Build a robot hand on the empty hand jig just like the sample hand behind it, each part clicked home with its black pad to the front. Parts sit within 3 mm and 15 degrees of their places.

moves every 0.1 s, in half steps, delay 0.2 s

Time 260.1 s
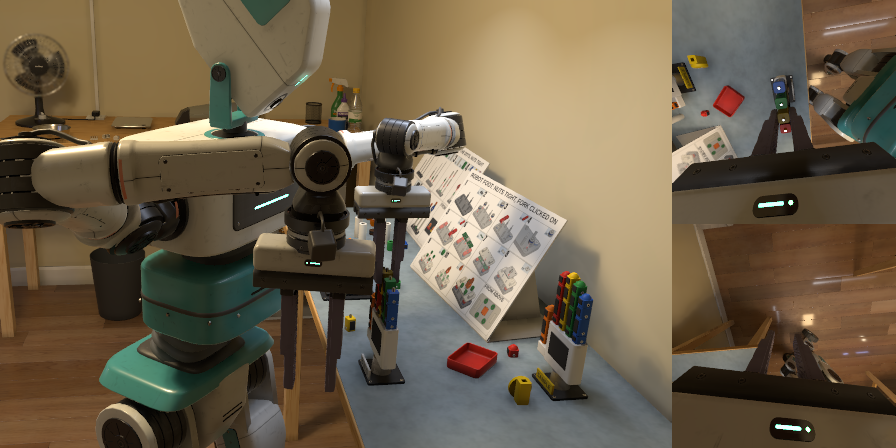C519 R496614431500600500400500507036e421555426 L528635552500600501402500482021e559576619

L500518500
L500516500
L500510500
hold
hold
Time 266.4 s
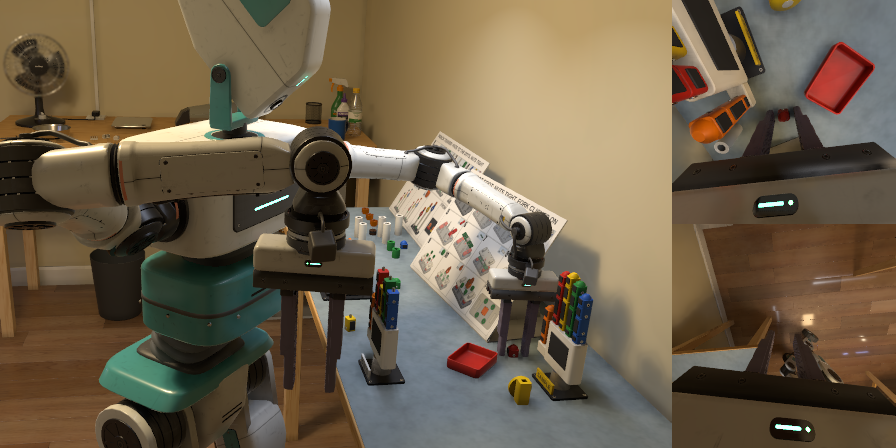C519 R496614431500600500400500507036e421555426 L597677571500600500400500500037e555597632

hold
hold
hold
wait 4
L501476499
L501448499
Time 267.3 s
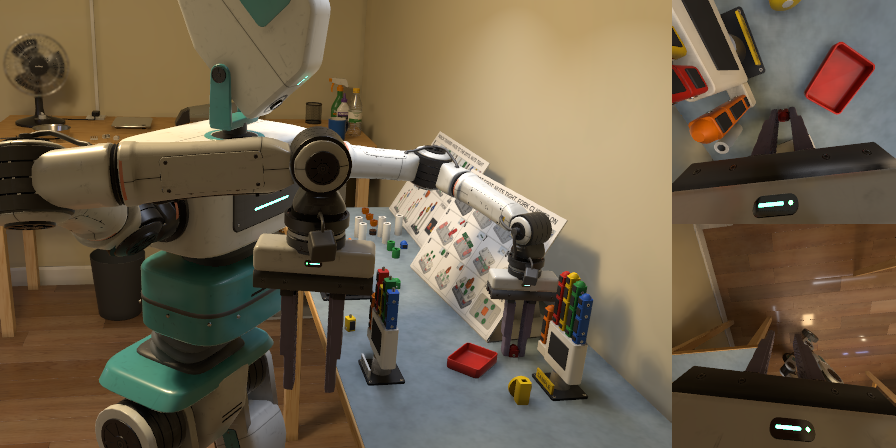C519 R496614431500600500400500507036e421555426 L597677571500600500400500500021e555597632

L499420499e498464510
L492404500
L469402496500498500500
L438410488500494503500
L412424483500492503500
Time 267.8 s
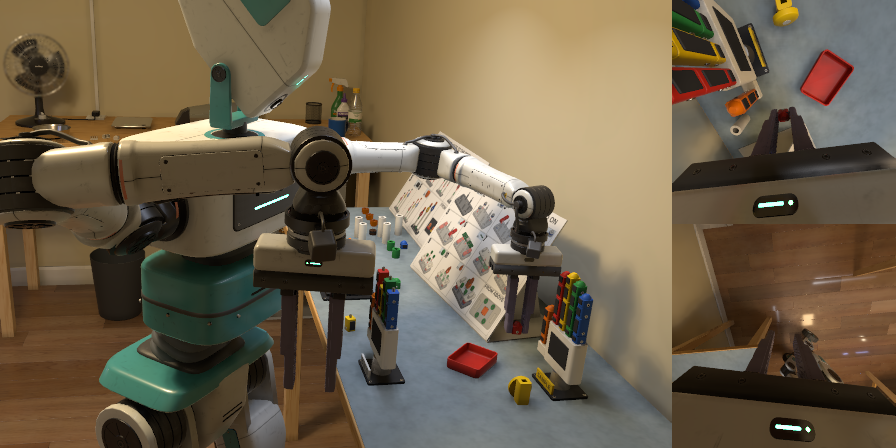C519 R496614431500600500400500507036e421555426 L595658571501600500400501500021e554589635

L396438480501492501500
L391444480501492501500
L389446479500490503500
L388448477500490503500
L388446477500492503500
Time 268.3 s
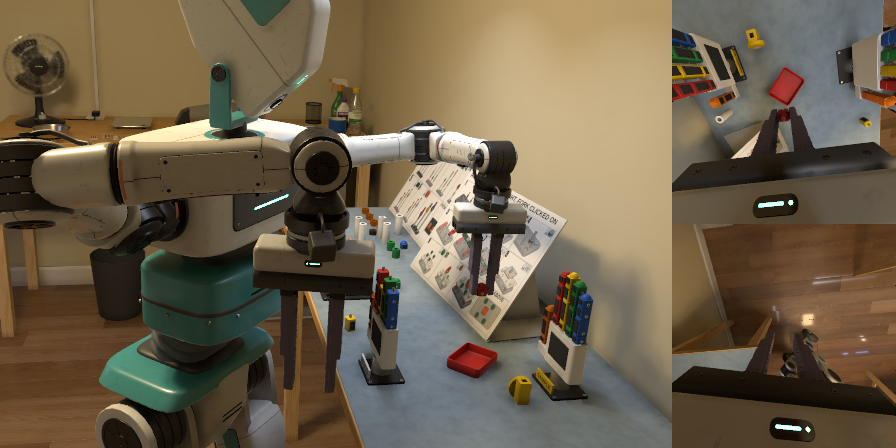C519 R496614431500600500400500507036e421555426 L570639566501600500400501492021e552584639

L388446477500492503500e510466472
L388450477501490504500e513460464
L396460480501492504500e513464461
L409472482500494503500
L431484486
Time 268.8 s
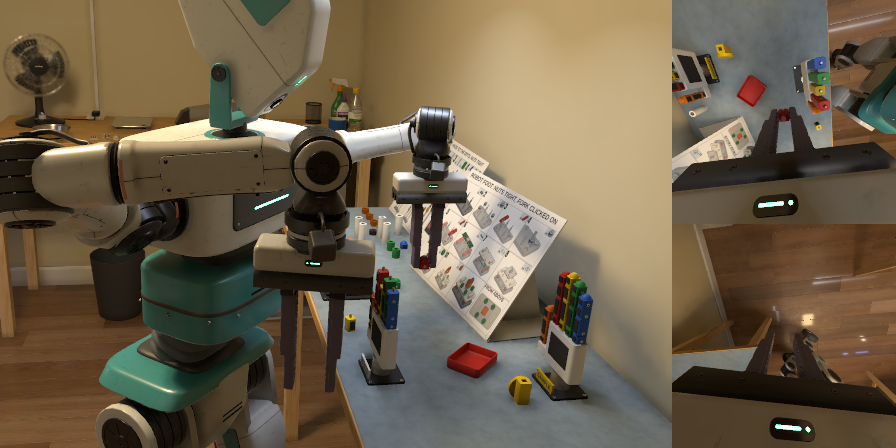C519 R496613431500600500400500507036e421555426 L540625561501600500401501484021e555575631

L455492489
L478498493
hold
hold
L500500500
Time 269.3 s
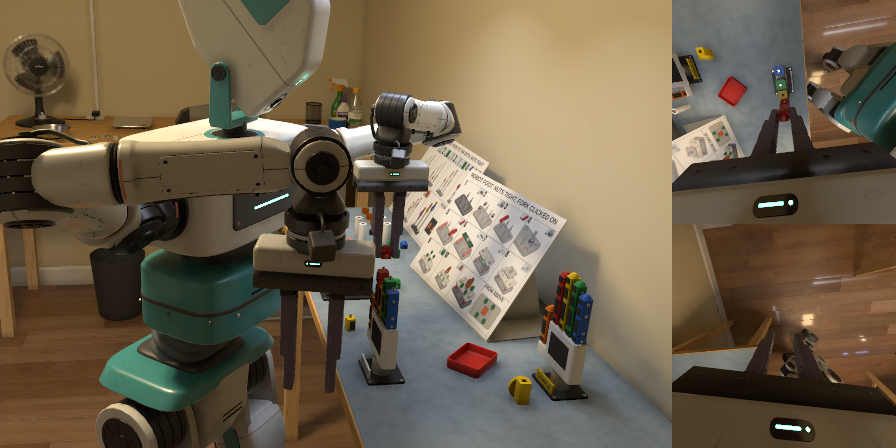C519 R496614431500600500400500507036e421555426 L527622558500600500402500482021e556571625

hold
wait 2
L500512500
L499522499
L500524500
L500520500
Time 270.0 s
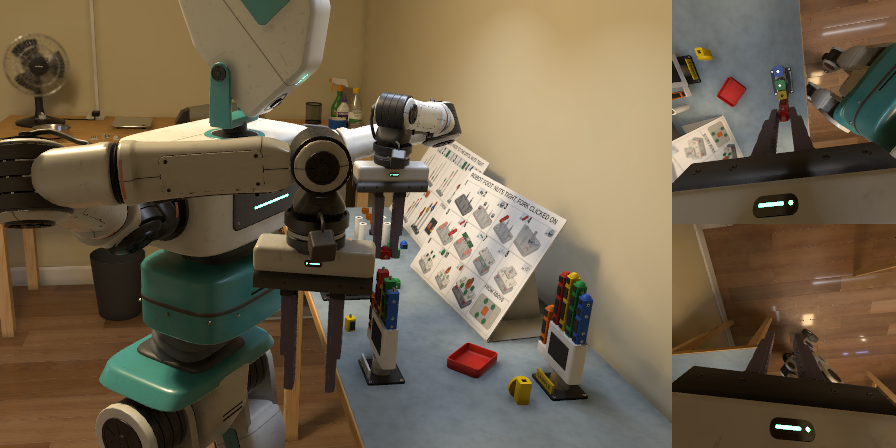C519 R496614431500600500400500507036e421555426 L527623558500600500402500482021e556572626

L500518500
L500516500
hold
L500510500
hold
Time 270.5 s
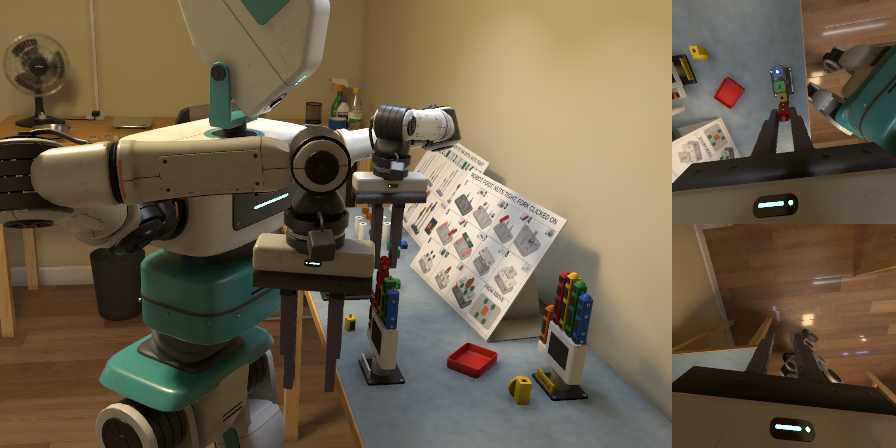C519 R496614431500600500400500507036e421555426 L527627558500600500402500482021e557574626

hold
L500514500
L500518500
L500516500
L500516500
hold
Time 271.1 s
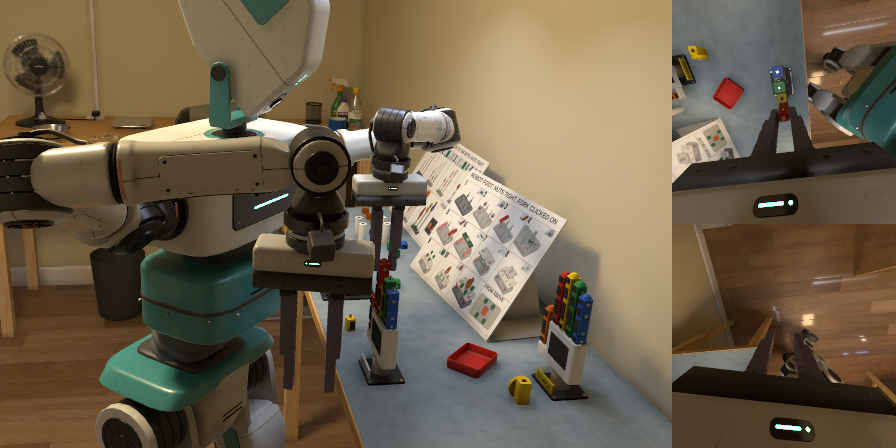C519 R496614431500600500400500507036e421555426 L527628558500600500402500482021e557575626

hold
L500506500
L500498500
L500496500
hold
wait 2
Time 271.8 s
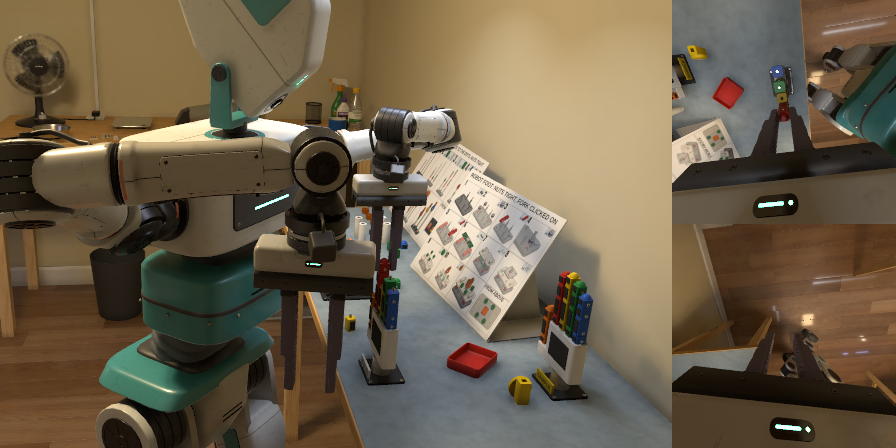C519 R496614431500600500400500507036e421555426 L527628558500600500402500482021e557575626

hold
L500506500
L500514500
L500516500
hold
L500510500
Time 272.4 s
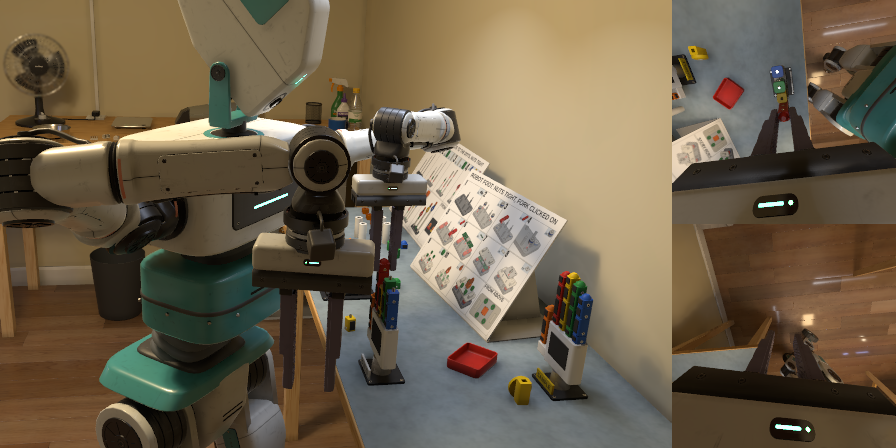C519 R496613431500600500400500507036e421555426 L527628558500600500402500482021e557575626

L500504500501500501515
L500502500
L500502500500500500500
hold
hold
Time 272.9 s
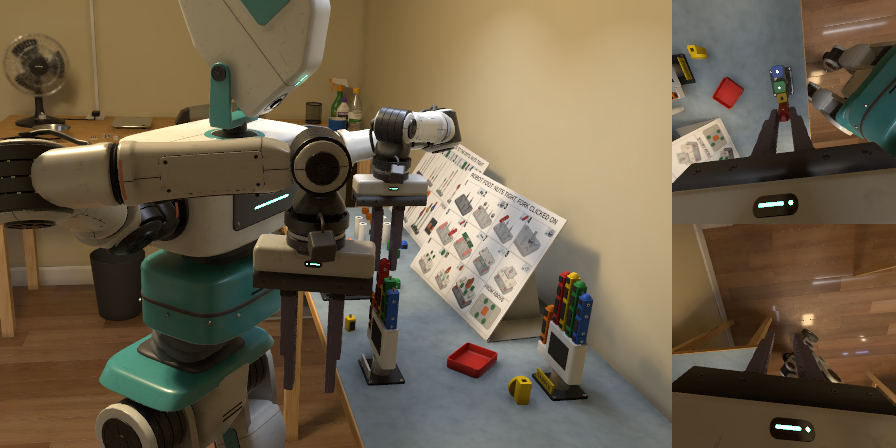C519 R496614431500600500400500507036e421555426 L527628558500600500402500482035e557575625

hold
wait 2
L500474500
L504450504500498500500
L526446523500490500500e483476529
L552460542500478500500
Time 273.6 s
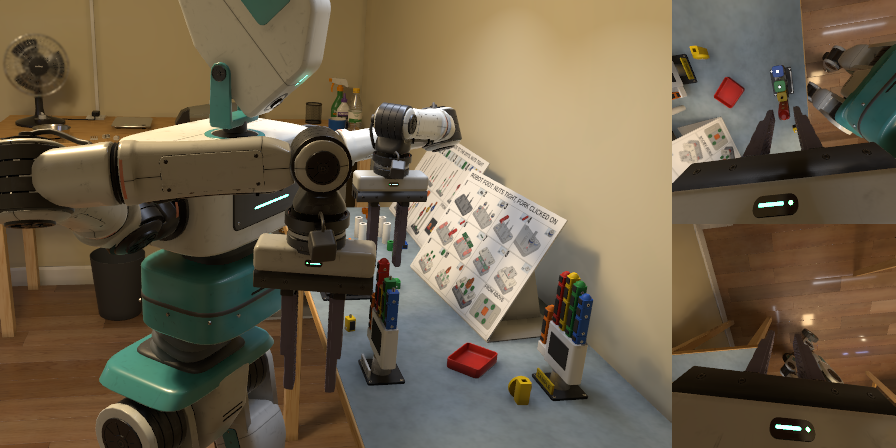C519 R496614431500600500400500507036e421555426 L527623559500600500402500481036e556572626

L576492563500470500500
L591524577500464500500
L595538581501460499500
L596538583501460499500
L598538582501462499500
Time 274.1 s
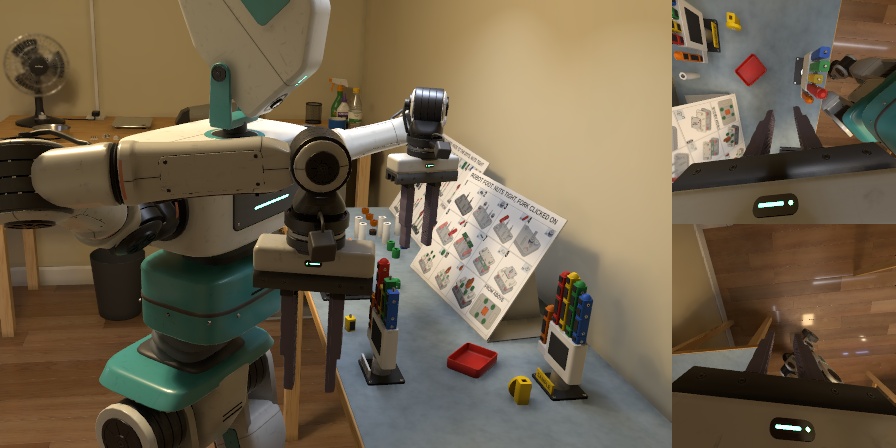C519 R496614431500600500400500507036e421555426 L547622576499600500411499454036e546578647

L598538582501460499500
L598540582501460499500
L596538580503462497500
L587534573502470496500
L575530562500478497500
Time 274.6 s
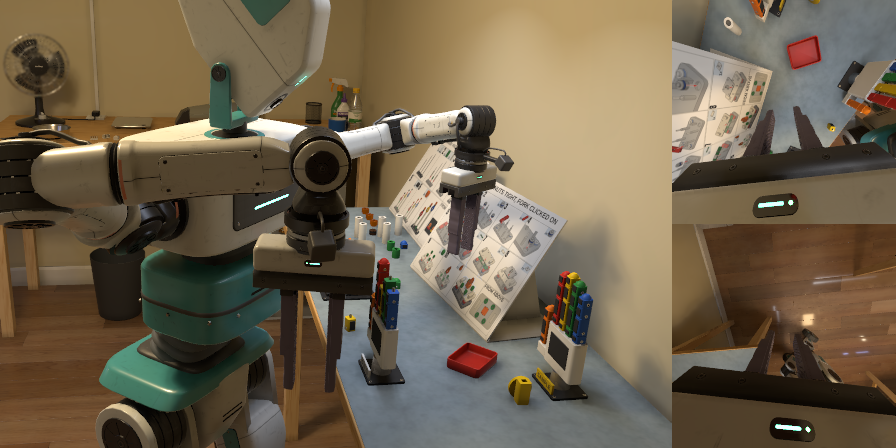C519 R496614431500600500400500507036e421555426 L574632598499600500434499425036e536585659

L557522545501486499500
L538516527
L519508512502498496500
hold
hold
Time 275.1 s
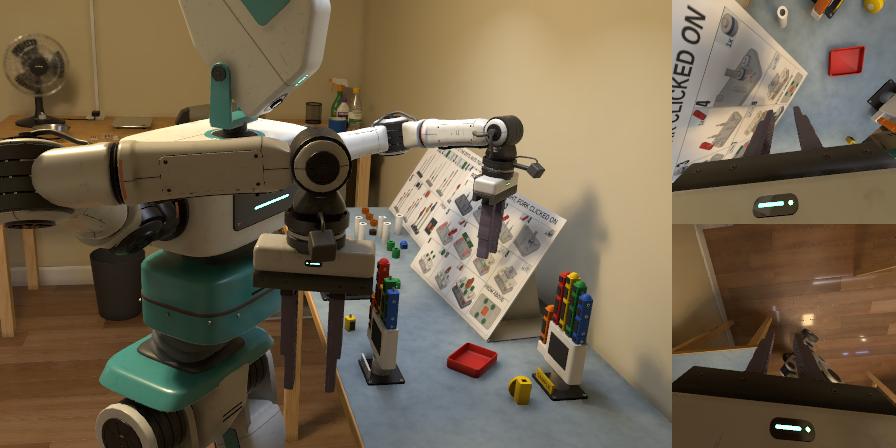C519 R496614431500600500400500507036e421555426 L587638608499600500443499418036e535586660

hold
hold
B500500507
B500500520
L500500503 B500500535
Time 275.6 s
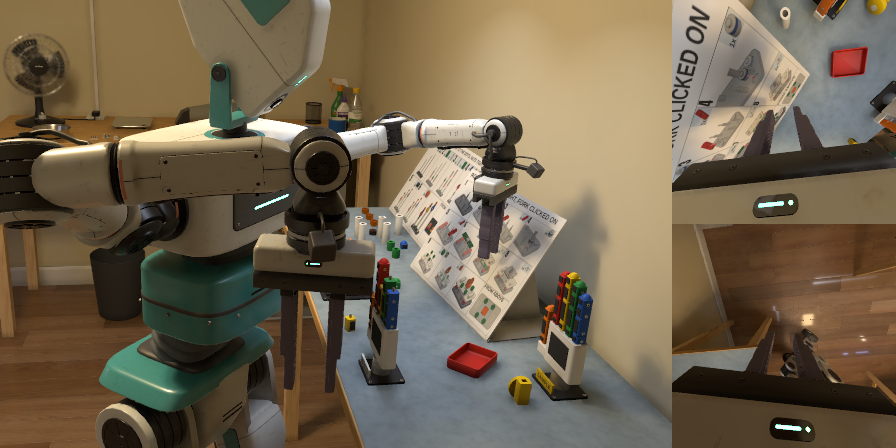C519 R497614431500600500400500506036e422555426 L587638609500600500444500417036e534586661

B500500548
R503500503 B500500559
L499500501 B500500566
B500500570
B500500571
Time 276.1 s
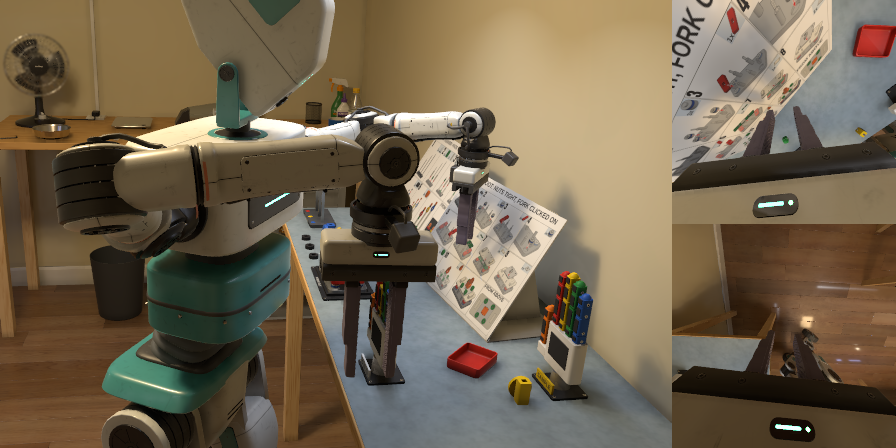C519 R520614444500600500401500487036e448555425 L574638636500600500460500408036e512586677

B500500570
B500500566
B500500558
B500500547
L501500499 B500500534
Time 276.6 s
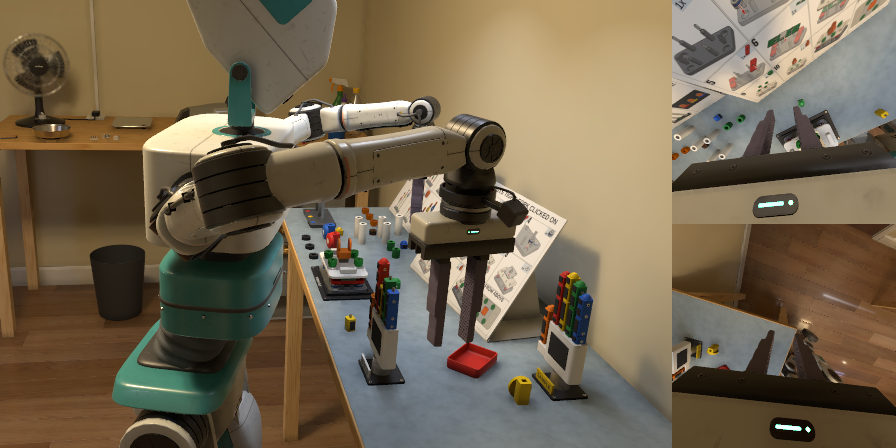C519 R546614467499600500407499462036e481555430 L549638667500600500485500401036e479586690

R500500497 B500500521
L501500499
R499500496 L503500497
hold
L500500500
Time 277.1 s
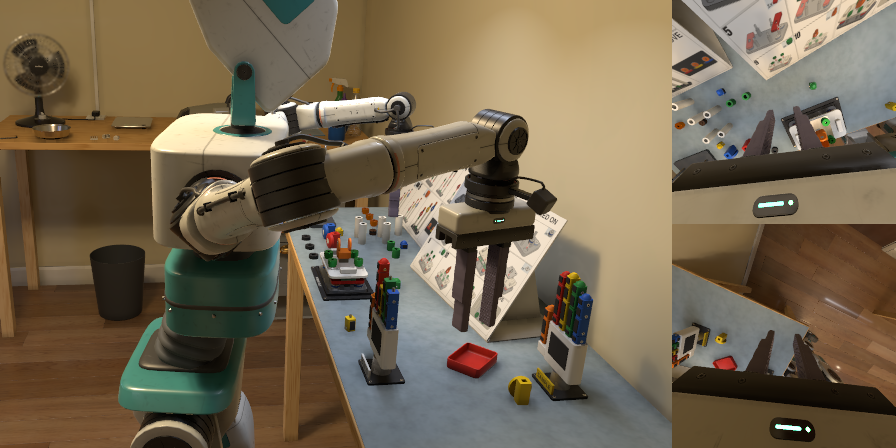C519 R551614474500600500410500456036e489555433 L541638673500600500492500400036e470586692

R500500503
hold
hold
hold
L505506520500496500500
L511514542500492500500
